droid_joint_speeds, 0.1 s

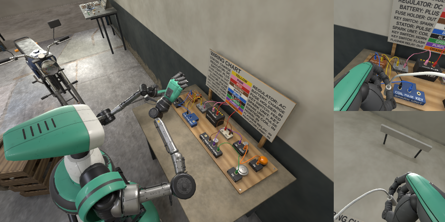R joints 91 31 -64 110 -24 -68 83, 620 -35 480, 99 9 -12, 13 -8 99, 0, tips 19 36 105, 20 56 107, 6 45 63, -10 43 56, -22 42 50. L joints 54 32 -25 95 45 -67 62, 667 147 170, 22 -66 -72, -95 -32 0, 0, tips 17 -35 105, 19 -55 108, 7 -45 63, -10 -42 56, -22 -41 51. Torso joints 208. Base. Camera 159 -554 984, 38 59 -72, 79 -61 -8

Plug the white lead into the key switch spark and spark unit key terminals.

[-0.19, -0.10, 0.06, -0.05, 0.32, -0.18, 0.19, 0.99, 0.000, 0.000, 0.000, -0.004, 0.000, 0.009, 0.000, 0.000, 0.000, 0.000, 0.000, 0.000, 0.000, 0.000, 0.000, -0.02, 0.00, 0.00, -0.01, -0.01, 0.02, -0.01, 1.00, 0.000, 0.000, 0.000, 0.000, 0.000, 0.000, 0.000, 0.000, 0.000, 0.000, 0.000, 0.000, 0.000, 0.000, 0.000, 0.009, 0.000, 0.000, 0.00]
